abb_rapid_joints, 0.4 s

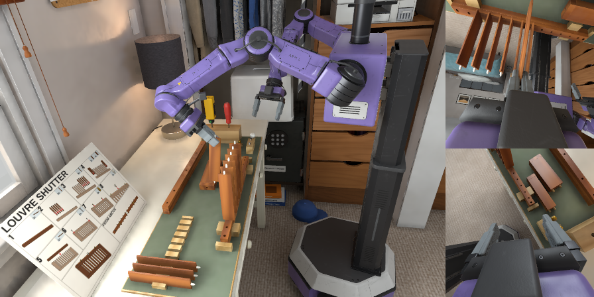R joints 114 28 61 124 -82 -29 20, 371 78 201, 7 64 -77, 99 -12 -1, 94. L joints 120 -1 -37 69 64 -129 22, 443 412 248, -67 -14 -72, 22 -98 -1, 7. Torso joints 765. Base. Camera 5 1208 746, 40 -77 -50, -91 -41 -9
T_ROB_R: MoveAbsJ [113.7,27.7,61.4,124.1,-81.9,-29.3,19.8], vmax, fine, tool0;
T_ROB_R: g_MoveTo 94.0;
T_ROB_L: MoveAbsJ [120.1,-0.6,-37.3,68.6,63.8,-128.5,22.3], vmax, fine, tool0;
T_ROB_L: g_MoveTo 7.5;
Set_torso [765.0];
Set_base [0.0,0.0,0.0];

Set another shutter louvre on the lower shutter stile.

T_ROB_R: MoveAbsJ [113.8,27.7,61.3,124.2,-82.1,-29.3,20.0], vmax, fine, tool0;
T_ROB_L: MoveAbsJ [122.5,-7.4,-31.6,78.2,65.3,-129.0,27.0], vmax, fine, tool0;
T_ROB_L: g_MoveTo 0.0;
